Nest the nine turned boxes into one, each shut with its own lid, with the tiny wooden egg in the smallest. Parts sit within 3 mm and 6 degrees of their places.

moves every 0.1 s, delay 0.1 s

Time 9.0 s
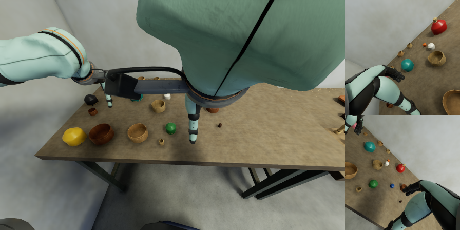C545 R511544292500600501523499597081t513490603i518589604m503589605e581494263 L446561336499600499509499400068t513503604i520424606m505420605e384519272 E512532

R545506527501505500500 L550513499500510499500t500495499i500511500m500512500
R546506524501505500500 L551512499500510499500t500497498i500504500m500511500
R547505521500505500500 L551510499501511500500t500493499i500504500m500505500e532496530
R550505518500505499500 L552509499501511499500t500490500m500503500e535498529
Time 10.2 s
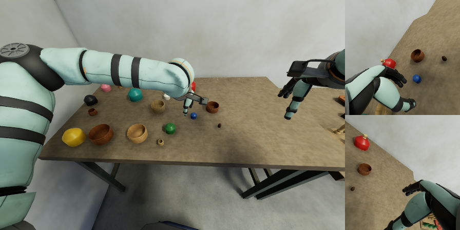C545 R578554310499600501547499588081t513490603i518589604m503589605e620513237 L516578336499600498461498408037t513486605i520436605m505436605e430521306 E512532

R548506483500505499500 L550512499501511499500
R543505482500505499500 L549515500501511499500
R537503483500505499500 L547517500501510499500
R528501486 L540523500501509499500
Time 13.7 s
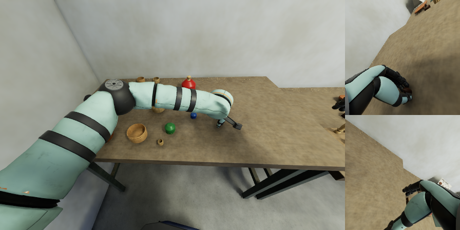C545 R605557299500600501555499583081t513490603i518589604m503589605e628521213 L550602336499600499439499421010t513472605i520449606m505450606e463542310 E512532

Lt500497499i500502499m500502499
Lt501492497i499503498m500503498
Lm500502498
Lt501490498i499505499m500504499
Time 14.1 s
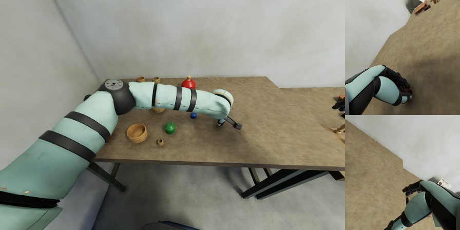C545 R605557299500600501555499583081t513490603i518589604m503589605e628521213 L550602336499600499439499421008t513472605i520451606m506452606e463542310 E512532

Lt501492498
hold
hold
hold
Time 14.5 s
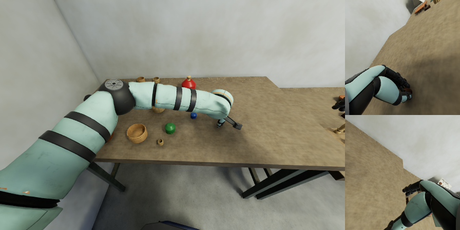C545 R605557300500600501555499583081t513490603i518589604m503589605e628521213 L550602336499600499439499421007t513471605i520451606m506452606e463542310 E512532

hold
L499491499
L500483500
L500481499
L499482498
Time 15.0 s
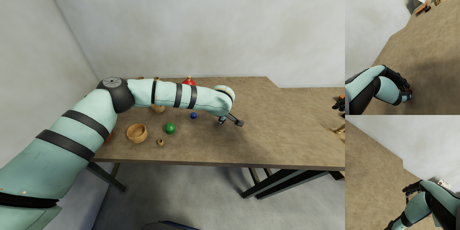C545 R605557299500600501555499583081t513490603i518589604m503589605e628521213 L551598336499600499439499421006t513471605i520451606m506452606e463540309 E512532

L498489499
L498495499
hold
hold
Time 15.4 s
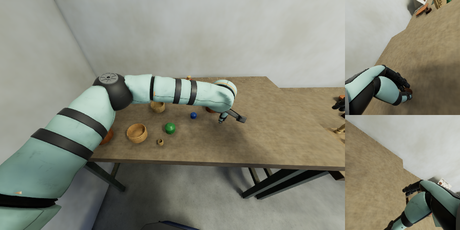C545 R605557299500600501555499583081t513490603i518589604m503589605e628521213 L550594336499600499439499421006t513471605i520451606m506452606e462538309 E512532

L491498497
L482498493
L471496490501501500500
L462495488e465489503
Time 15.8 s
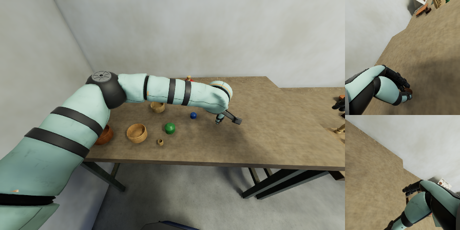C545 R605557299500600501555499583081t513490603i518589604m503589605e628521213 L545594334499600500438499421006t513471605i520451606m506452606e458537310 E512532

L455494486500501500500
L451492484500502499500
L450492483
L449492484499502500500
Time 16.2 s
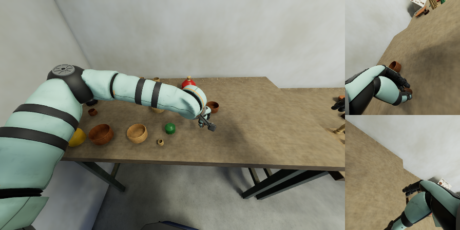C545 R605558300500600501555499583081t513490603i518589604m503589605e628521213 L526592328501600501437502423006t513471605i520451606m506452606e439532311 E512532

L450492484499502501500
L451493483500502501500
L451495483
L450499484499501500500
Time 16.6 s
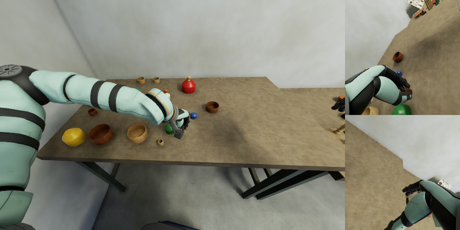C545 R605558300500600501555499583081t513490603i518589604m503589605e628521213 L504589321501600502434502425006t513471605i520451606m506452606e417530306 E512532

L455505486499502500500
L462511489
L476514493
L489514496500500501500
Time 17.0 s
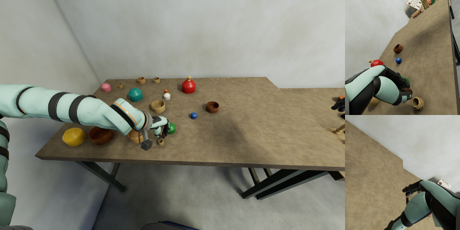C545 R605558300500600502555499583081t513490603i518589604m503589605e629521213 L486593316502600502433502426006t513471605i520451606m506452606e398531295 E512532

L496508498
hold
hold
hold
hold
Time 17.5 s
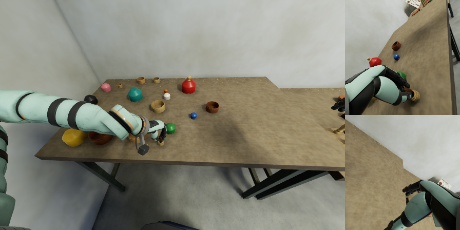C545 R605558300500600501555499583081t513490603i518589604m503589605e628521213 L485596315501600502433502426006t513471605i520451606m506452606e396533294 E512532

hold
hold
L501499499
hold
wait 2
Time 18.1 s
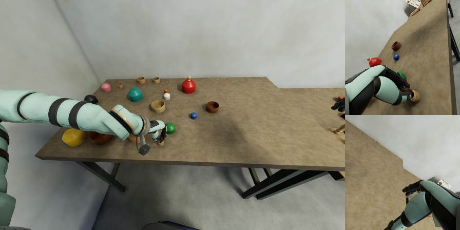C545 R605558300500600501555499583081t513490603i518589604m503589605e628521213 L485596315501600502433502426006t513471605i520451606m506452606e396533294 E512532

L498501500501500499500
L497503501501500498500
L498505500
L499506499t501494498i499504498
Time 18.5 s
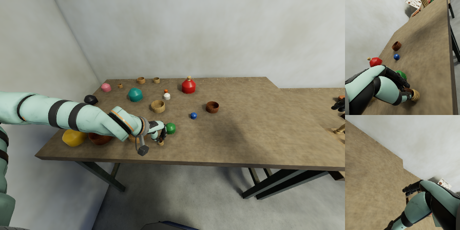C545 R605558300500600501555499583081t513490603i518589604m503589605e628521213 L484597316502600502433503426006t513471605i520451606m506452606e395534294 E512532

L499504499t500498499i500501499m500501499
Lt500501500i500499500m500499500
L500499499501500500500t500501500i500498500m500498500
Lt500502500i500498500m500497500
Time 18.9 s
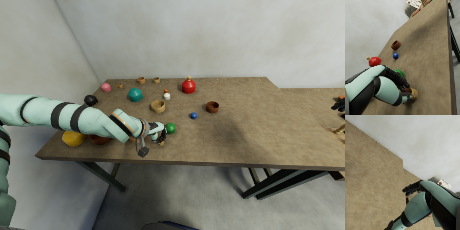C545 R605558300500600501555499583081t513490603i518589604m503589605e628521213 L484599316502600503433504426009t513472605i521451606m506452606e395535294 E512532

Lt500502500i500497500m500497500
Lt500505500i500494500m500493500
Lt500510500i499490500m500489500
Li499491500m500490500
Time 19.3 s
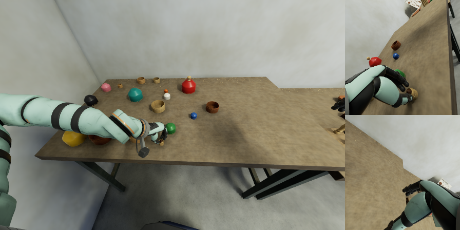C545 R605558300500600501555499583081t513490603i518589604m503589605e628521213 L484599316502600503433504426017t513476605i520446606m506447605e395536294 E512532

hold
Lt500502500
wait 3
L499498499
L499493499
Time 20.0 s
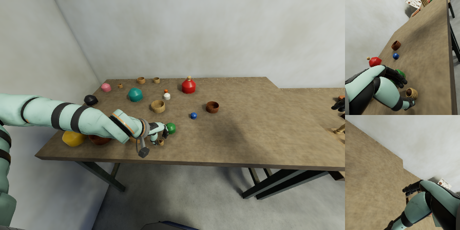C545 R605558300500600501555499583081t513490603i518589604m503589605e628521213 L484599316502600503433504426032t513483605i520438606m506438606e395536294 E512532

L499487499
L499481498e499486496
L499478498
L499480498
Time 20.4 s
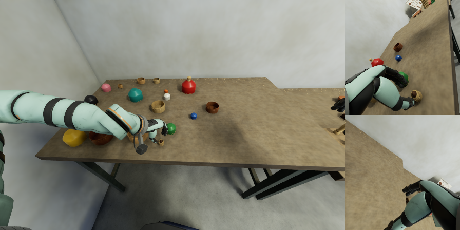C545 R605558300500600501555499583081t513490603i518589604m503589605e628522213 L484593316503600503433504426032t513483605i520438606m506438606e395533293 E512532

L500485499
L500492499
hold
hold
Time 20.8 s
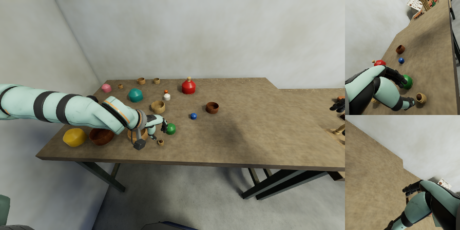C545 R605558300500600501555499583081t513490603i518589604m503589605e628521214 L484589316502600503433504426032t513483605i520438606m506438606e394529292 E512532

hold
B501500500
B508501500
L500499500 B522503500
B536505501
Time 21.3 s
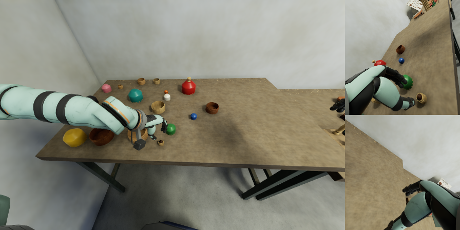C544 R606558300500600502555499583081t513490603i518589604m503589605e628522215 L484589316503600504433504426032t513483605i520438606m506438606e394529293 E512532

B544506501
B547506501
B544506501
B534505501
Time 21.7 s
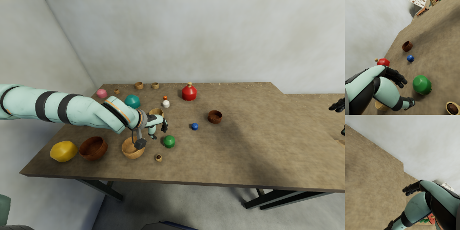C545 R606559301500600501555499583081t513490603i518589604m503589605e628521213 L484589316502600503433504426032t513483605i520438606m506438606e394529291 E512532

B520503500
hold
hold
hold
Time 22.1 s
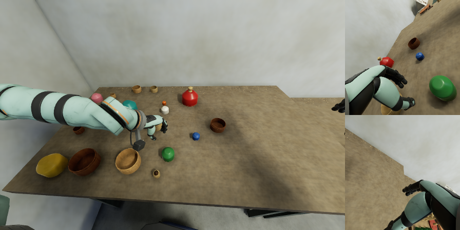C545 R605558299500600501555499583081t513490603i518589604m503589605e628521211 L484589315503600503433504426032t513483605i520438606m506438606e394528289 E512532

hold
hold
hold
hold
